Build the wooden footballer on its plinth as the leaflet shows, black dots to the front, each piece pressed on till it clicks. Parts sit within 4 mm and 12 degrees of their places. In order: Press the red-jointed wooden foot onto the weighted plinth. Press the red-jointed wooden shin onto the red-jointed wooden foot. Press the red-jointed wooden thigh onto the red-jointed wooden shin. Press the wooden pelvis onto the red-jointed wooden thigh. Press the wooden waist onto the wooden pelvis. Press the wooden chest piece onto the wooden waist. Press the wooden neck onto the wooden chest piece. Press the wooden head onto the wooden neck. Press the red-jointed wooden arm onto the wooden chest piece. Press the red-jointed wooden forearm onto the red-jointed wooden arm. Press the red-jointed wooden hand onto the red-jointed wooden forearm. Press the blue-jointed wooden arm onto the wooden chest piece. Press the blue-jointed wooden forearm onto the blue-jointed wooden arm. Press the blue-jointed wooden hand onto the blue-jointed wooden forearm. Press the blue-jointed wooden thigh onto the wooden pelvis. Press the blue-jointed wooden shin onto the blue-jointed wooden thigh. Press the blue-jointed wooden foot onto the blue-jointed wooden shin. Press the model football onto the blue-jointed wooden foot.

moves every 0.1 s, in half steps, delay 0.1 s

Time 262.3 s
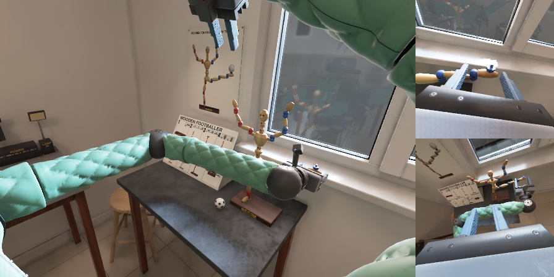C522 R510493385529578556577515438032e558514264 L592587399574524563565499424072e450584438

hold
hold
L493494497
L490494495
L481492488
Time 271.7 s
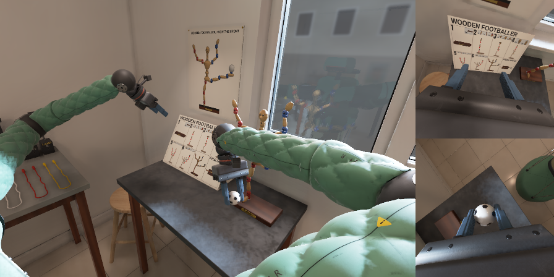C522 R528610387513593464407499464042e566538290 L451566482555572543567493426072e306579465

R537454473500538500500e490458468
R537454473500540500500e500480469
R539458476500538500500e504494472
R540460481500538500500
R538460482500538500500
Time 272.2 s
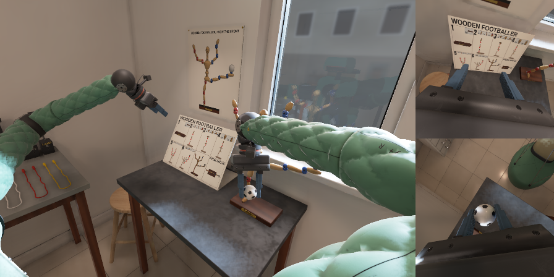C522 R538598379499592462400499500042e565530278 L451565482555572543567493426072e306579465

R539460484500540500500
R541462487499538498500
R544460492499538498500
R544462495500538500500e499494494
R546464496500540500500e499494494
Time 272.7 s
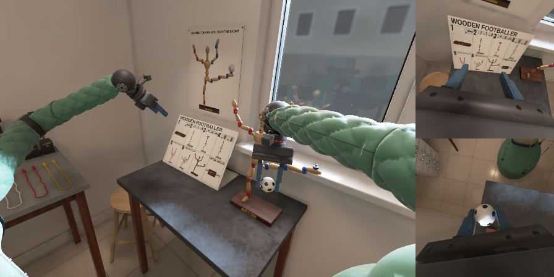C522 R549588375486592464407500536042e566528270 L451566482555572543567493426072e306579465

R548466499500538500500e499498498
R551466504500538500500e500500504
R553468510500538500500e499500510
R552470513501538497500
R553472515499538498500
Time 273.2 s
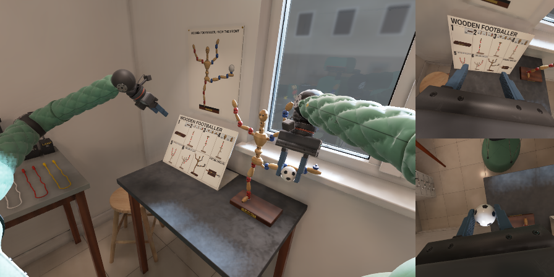C522 R563579376474592472426500567042e565526267 L451565482555572543567493426072e306579465

R556472520500540500500
R555478525500538500500
R556482532502538499500
R555486537502538499500
R555488542502538499500e493508555
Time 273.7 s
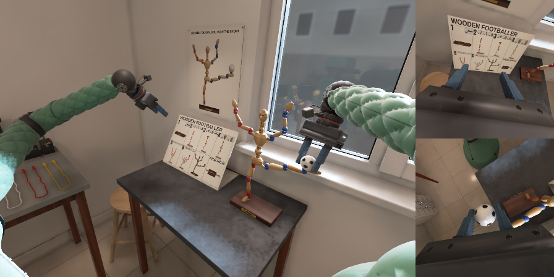C522 R576574381466592481452500588042e565526270 L451566482555572543567493426072e306579465

R549496543499534498500e492510561
R539502542499530498500e500526558
R527510530502522499500
R516514519502514499500
R506512506
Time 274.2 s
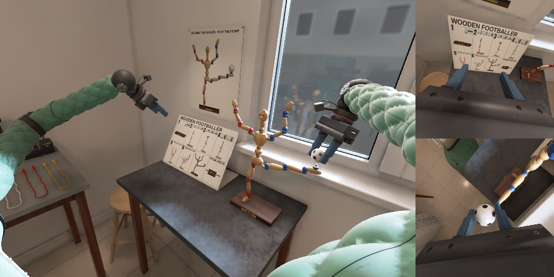C522 R589574393462592493484501599042e564529280 L451566482555572542567493426072e306579465

R500506500
R498502497
hold
hold
hold
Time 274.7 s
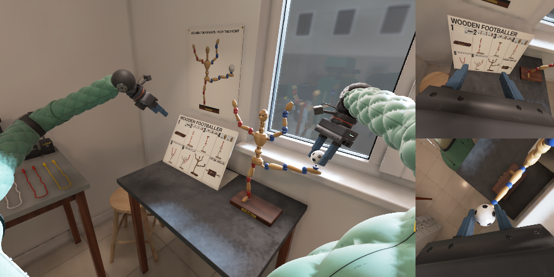C522 R590576395463593494486500599042e565530281 L451566482555572543567493426072e306579465

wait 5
R501498497501500502500
R501500497
R500502496
R500504496
R500504496
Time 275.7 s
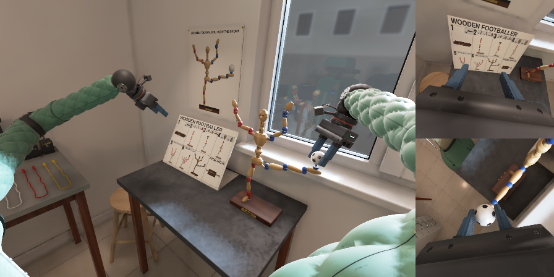C522 R590577395462592495486500599042e565530281 L451566482555572543567493426072e306579465

R498504497
R499502498
hold
hold
hold
hold
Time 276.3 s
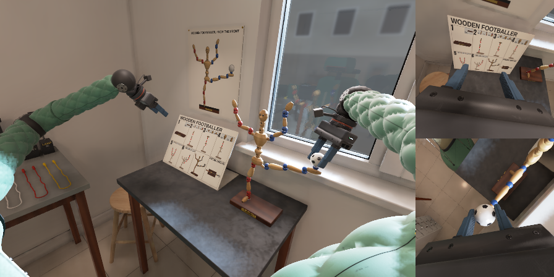C522 R590578395462592495486500599042e565531281 L451566482555572543567493426072e306579465

R500502496
R498506497
R500508496
R502506496
R502506496
hold
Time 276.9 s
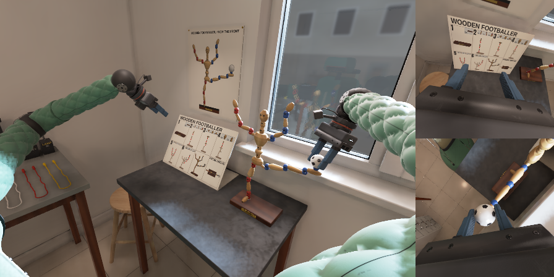C522 R590579394462592495486500599042e566531280 L451566482555572543567493426072e306579465

R499502498
hold
hold
R498504497
R500506496
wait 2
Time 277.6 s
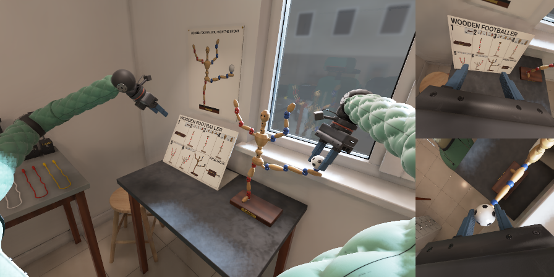C522 R591580394462592495486500599042e566532280 L451566482555572543567493426072e306579465

R496502498500500500500
hold
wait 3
R497498499
R497496499500500500517
hold
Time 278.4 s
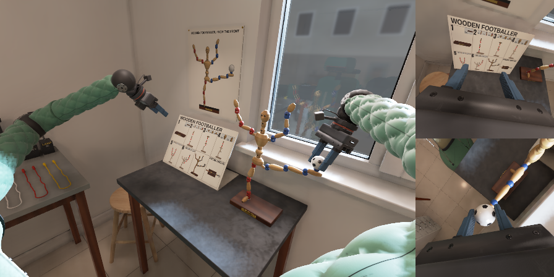C522 R590580394462592495486499599042e566532280 L451566482555572543567493426072e306579465

hold
hold
hold
R500492496
R503484498
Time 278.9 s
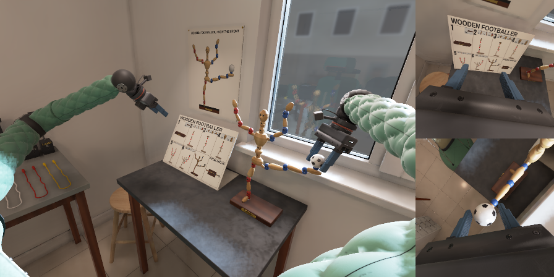C522 R590580394462592495486499599059e566532280 L451566482555572543567493426072e306579465

R511470498
R514456496500500500521
R514438489
R514424477
R510420466e487476505
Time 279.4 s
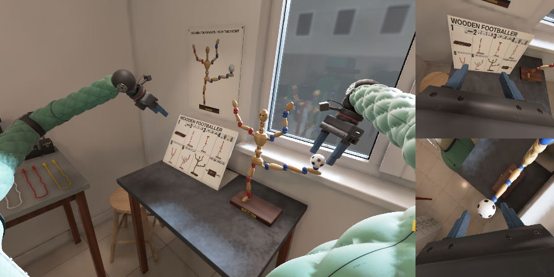C522 R593571394461592495486500599080e564529281 L451566482555572542567493426072e306579465

R506424459
R502436461
R501456471
R501470483
R501484490
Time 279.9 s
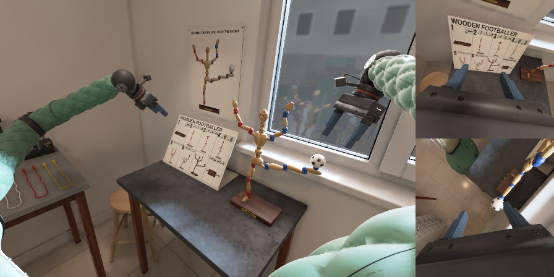C522 R594553385462592495486499599080e562523276 L451565482555572543567493426072e306579465

hold
R500496496
hold
hold
hold
